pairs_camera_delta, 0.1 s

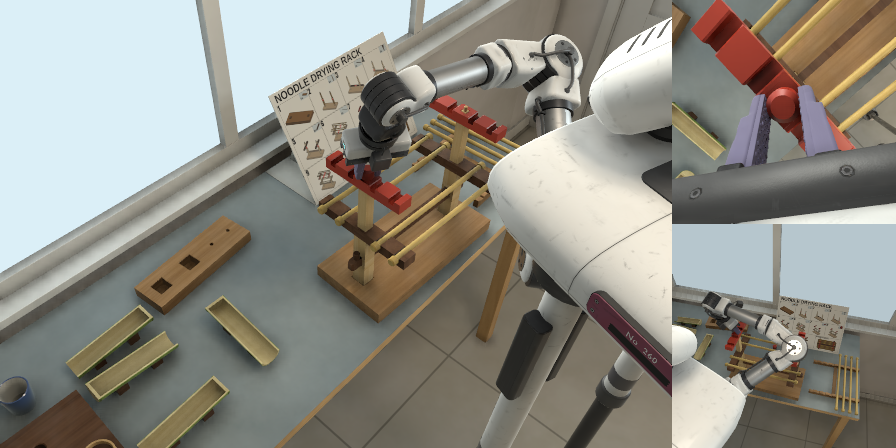R 59 -100 1137, -9 41 91, 97 -18 17, 25. Base. Camera 1100, 0 -69 -72

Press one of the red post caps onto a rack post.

position x=+1 y=-2 z=-3 rotation rx=+0.1 ry=+0.0 rz=+0.0 grip=-24 | base forward=+0 left=+0 turn_left=+0.0
